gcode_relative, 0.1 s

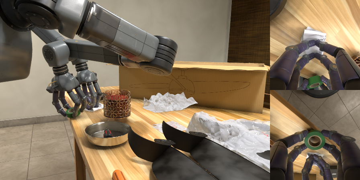R 388 -41 27, 26 -5 -97, 1 100 -5, 35, tips 23 -27 176, 22 27 175, -22 31 175, -22 -32 175. L 528 -53 21, 5 -25 -97, -9 -97 25, 0, tips 22 7 177, 22 -6 177, -22 -6 176, -22 7 177. Camera -379 -660 296, 91 38 -18, 39 -92 0

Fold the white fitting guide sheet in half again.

T1 G91 G1 X-3.9 Y0.5 Z0.0 A-0.2 B-0.9 C0.0 S19.5
T2 G91 G1 X0.0 Y0.0 Z0.0 A0.0 B0.0 C0.0 S0.3
